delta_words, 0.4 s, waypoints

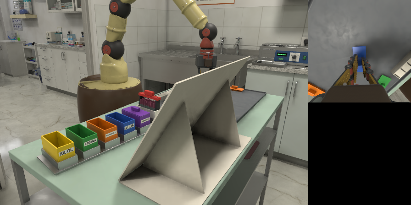R 246 312 1092, 0 100 -1, -100 0 -4, 13. Base. Camera 1226, 0 32 95, 100 0 0

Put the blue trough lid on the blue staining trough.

R left 56 up 85 near 61 ccw 8 tipright 1 close 6 B500500500
